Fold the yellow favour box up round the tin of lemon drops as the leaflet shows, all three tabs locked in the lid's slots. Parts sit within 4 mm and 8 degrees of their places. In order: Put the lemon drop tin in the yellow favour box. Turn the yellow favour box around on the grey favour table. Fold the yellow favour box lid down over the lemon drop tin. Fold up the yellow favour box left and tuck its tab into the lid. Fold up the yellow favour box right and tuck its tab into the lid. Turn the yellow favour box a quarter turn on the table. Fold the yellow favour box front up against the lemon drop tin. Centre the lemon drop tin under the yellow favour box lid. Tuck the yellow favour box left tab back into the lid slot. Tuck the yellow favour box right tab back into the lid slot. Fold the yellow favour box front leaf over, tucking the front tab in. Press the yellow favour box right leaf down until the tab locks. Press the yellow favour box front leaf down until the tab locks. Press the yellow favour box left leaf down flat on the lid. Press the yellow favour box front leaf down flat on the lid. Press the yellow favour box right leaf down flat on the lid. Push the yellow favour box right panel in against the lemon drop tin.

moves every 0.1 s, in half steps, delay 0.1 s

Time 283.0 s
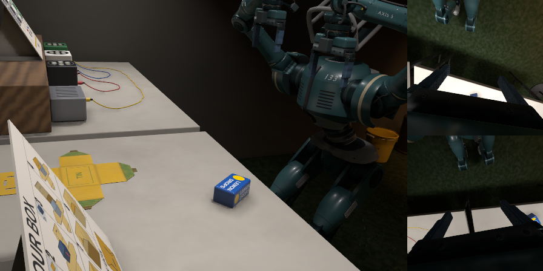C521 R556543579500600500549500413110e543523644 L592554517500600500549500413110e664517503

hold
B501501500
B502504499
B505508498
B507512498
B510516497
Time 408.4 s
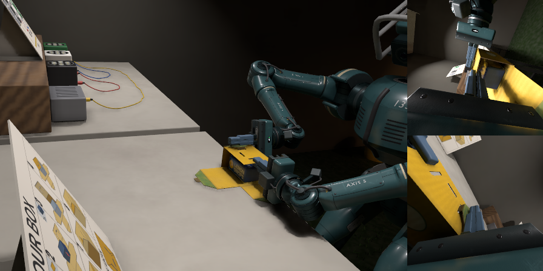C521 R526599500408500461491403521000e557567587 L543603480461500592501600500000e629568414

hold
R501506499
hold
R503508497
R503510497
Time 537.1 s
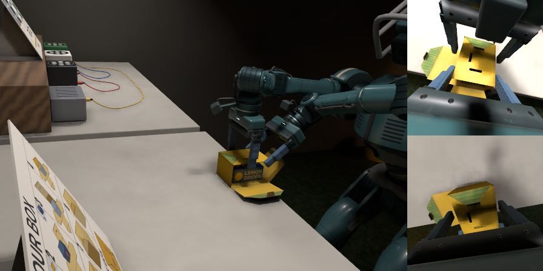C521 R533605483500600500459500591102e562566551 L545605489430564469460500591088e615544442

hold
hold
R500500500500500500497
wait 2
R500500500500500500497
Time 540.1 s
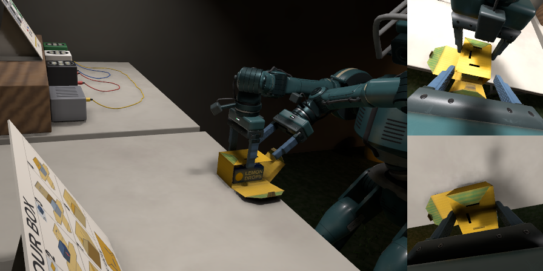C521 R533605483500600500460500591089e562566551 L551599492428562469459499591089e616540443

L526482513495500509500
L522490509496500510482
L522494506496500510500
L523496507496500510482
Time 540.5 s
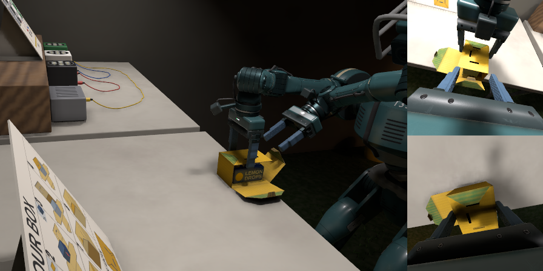C521 R533605483500600500460500591089e562565551 L556596494424556467460499591063e617537445

L523494510495500509500
L523496510495500509482
L520498510496500507500
L517500507496500507481
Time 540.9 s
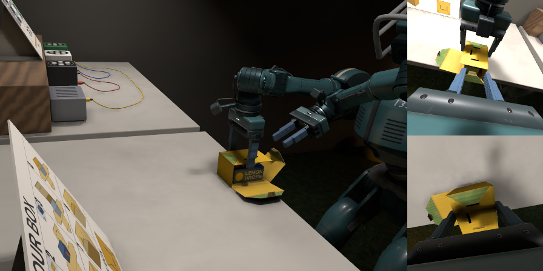C521 R533605483500600500460500591089e562565551 L561595496420549465460500592036e617535448

L516502506498500509500
L516506506498500509482
L512510505496500507500
L507510504496500507487
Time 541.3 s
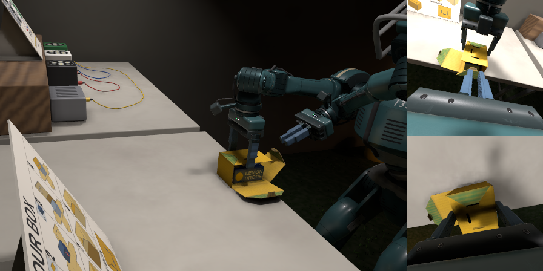C521 R533605483500600500460500591089e562565551 L565596497417543464460499592008e615535452

L500512500496500507500
L493512496496500507500e494502516
L488512495498500506500
L491508495
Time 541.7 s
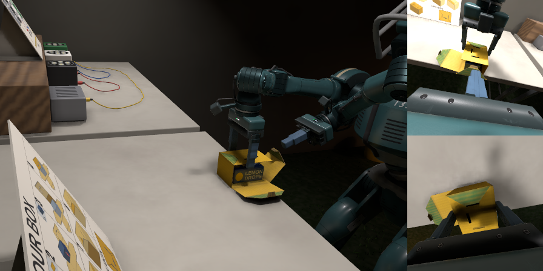C521 R533605483500600500460500591089e562565551 L564598497415538463460500592000e614536454

hold
hold
hold
L497502500
L494502498
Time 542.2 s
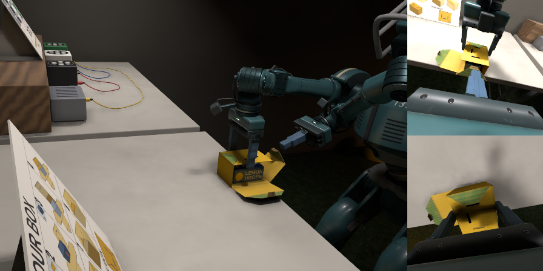C521 R533605483500600500460500591089e562565551 L563599497415538463460499592000e614536454

L491504495
L490506494
L488506492
L484504491
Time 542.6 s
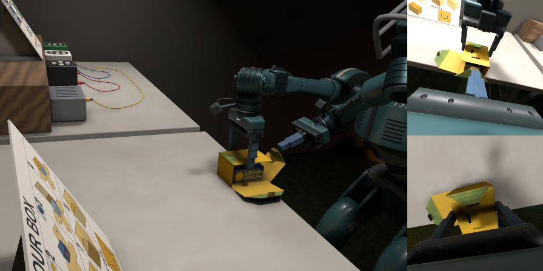C521 R533605483500600500460500591089e562565551 L561600496415538463460499592000e614537454

L482500490
L481496491
L483494493
L481492491
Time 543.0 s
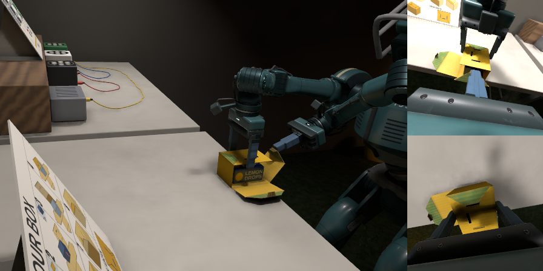C521 R533605483500600500460500591089e562565551 L558599494415538463460499592000e614537452

L480494493
L480496493
L480496493
L481496491500500497500
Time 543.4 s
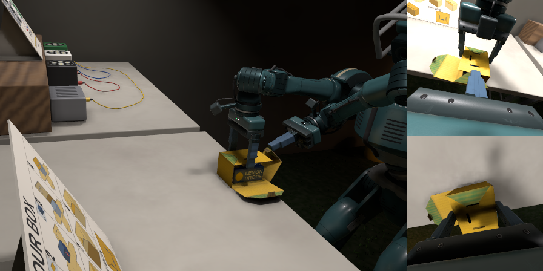C521 R533605483500600500460500591089e562565551 L554598492415538463460499592000e614537450

L481498491
L481500491503500497500e504498496
L483502493503500497500
L484502491501500496500
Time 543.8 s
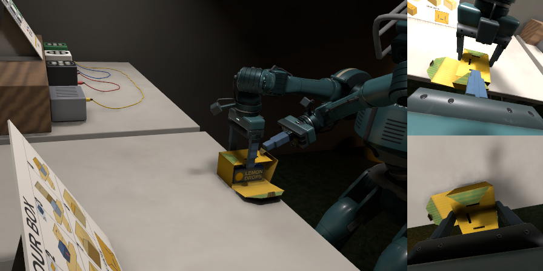C521 R533605483500600500460500591089e562565551 L550598490416540464460499592000e615537449

L488504492501500496500
L493502496
L496502499
hold
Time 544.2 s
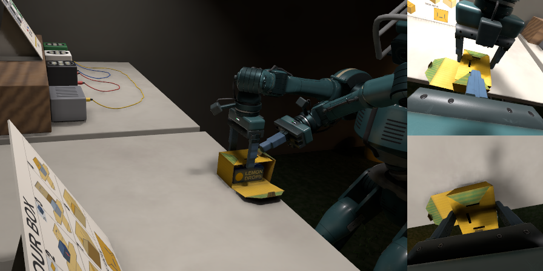C521 R533605483500600500460500591089e562565551 L547598489417542464460500592000e615538448

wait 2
L500500500
hold
L499500499
hold
L496500499
L496500499
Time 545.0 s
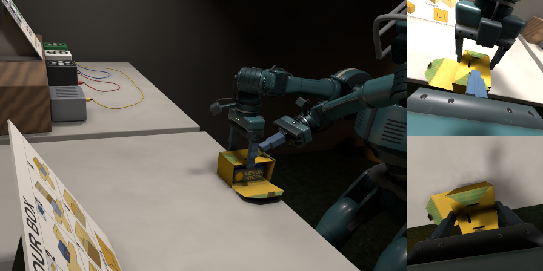C521 R533605483500600500460500591089e562565551 L547598489417542464460500592000e615538448

L494500498
hold
L496502499501500499500
L499504499
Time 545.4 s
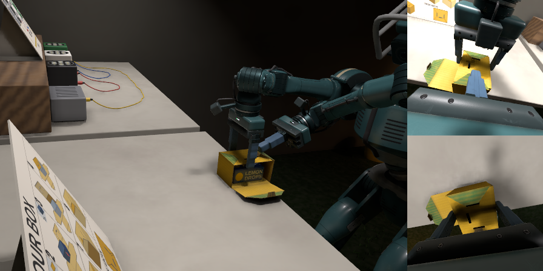C521 R533605483500600500460500591089e562565551 L546598489417542464460500592000e615538448

hold
L500500500
hold
hold
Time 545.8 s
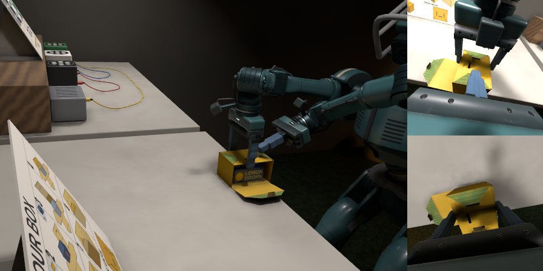C521 R533605483500600500460500591089e562565551 L546599489417543464460499592000e615538447

hold
hold
L500502500500500497500
L499504499
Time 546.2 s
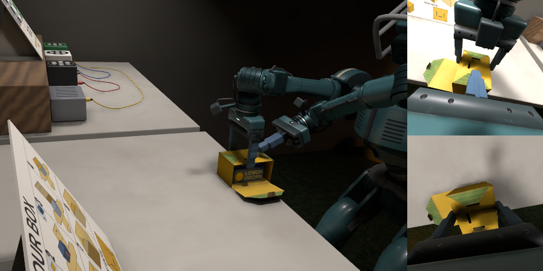C521 R533605483500600500460500591089e562565551 L546599489417543464460500592000e615538447

L499504499501500499500
L499504499501500499500
hold
L499502499
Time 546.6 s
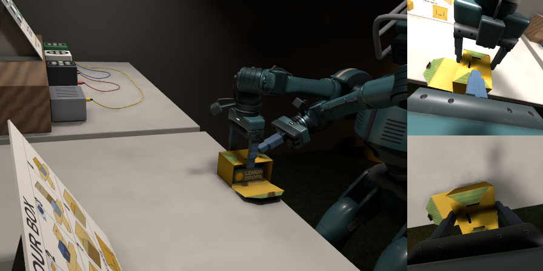C521 R533605483500600500460500591089e562565551 L546599488418544464460500592000e615539447

L500502500
L500502500
hold
hold
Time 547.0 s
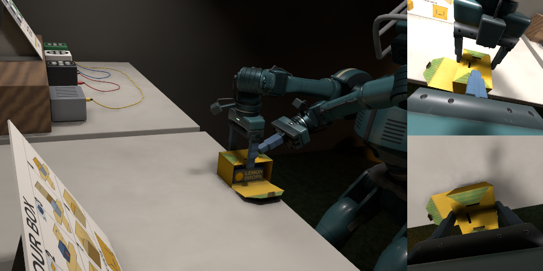C521 R533605483500600500460500591089e562565551 L546600488418544464460500592000e615539447

hold
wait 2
L500502500501500499500
L500504500
L499504499
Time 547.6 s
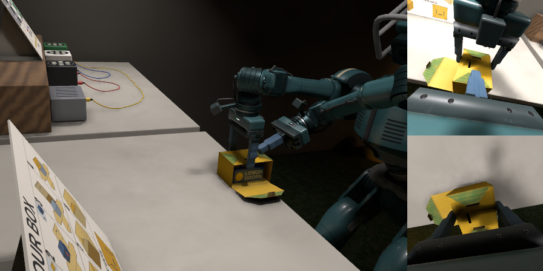C521 R533605483500600500460500591089e562565551 L546600488418545464460500592000e615539447

L499504499
L499504499
L499504499
hold
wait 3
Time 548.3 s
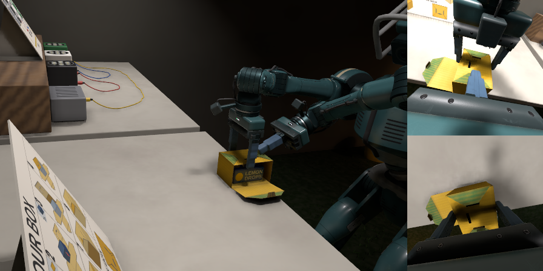C521 R533605483500600500460500591089e562565551 L545600488418545464460499592000e615539447

L501502501
L501500501
L500498500499500501500
L500496500
L500496500
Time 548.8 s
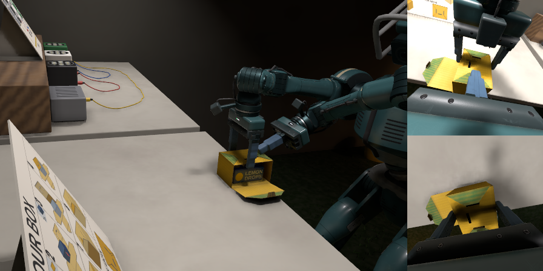C521 R533605483500600500460500591089e562565551 L546600488418544464460500592000e615539447

hold
hold
R500500500500500500511
hold
hold
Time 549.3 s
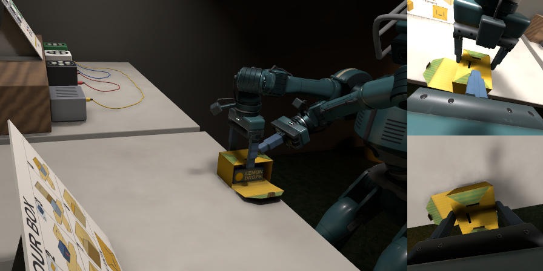C521 R533605483500600500460500591094e562565551 L546599488418544464460500592000e615539447

hold
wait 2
R500498500 L504496496499502499500
R500494500 L507492493496504499500
R500490500 L513488485493506499500
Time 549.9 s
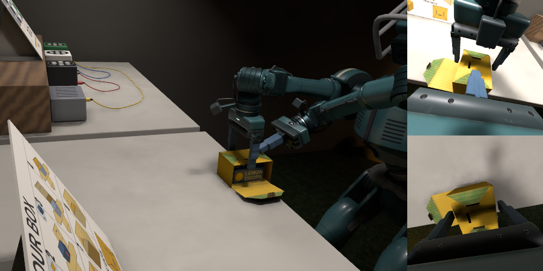C521 R533605483500600500460500592100e562565551 L546599488418544465461500592000e616538446

R500486500 L517486478490510496500
R501478501 L518488465484516494500e535474467
R503474503500500500494 L519496458480522490500
R500478506 L516500452477524490500
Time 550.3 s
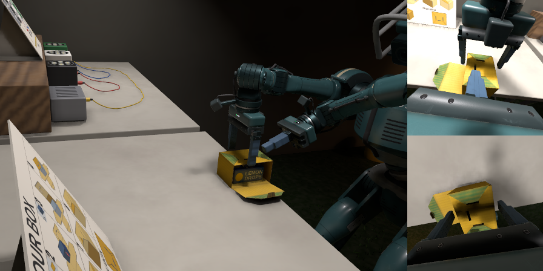C521 R533602483500600500460500592100e562563551 L549597483416544467467508594000e620535441

R495482509500500500485 L513504450477524490500
R494488513 L510506453478522491500
R494494516500500500482 L509506454478522491500e543486463
R494498519 L510508455478524491500
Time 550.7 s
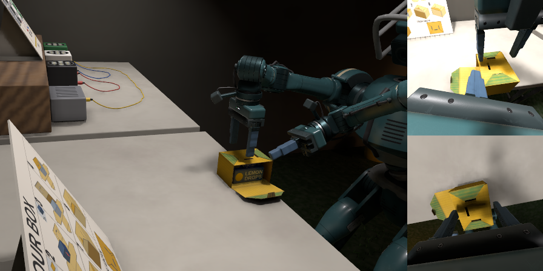C521 R533598485500600500460500591080e562562552 L552597473414545475485525596000e629532432

R494498519500500500483 L511510454478524489500e544504453
R494500519 L511514454478522489500e541520445
R493500517500500500483 L509516454478522491500e541528445
R492500515 L507518458478524491500e541530451
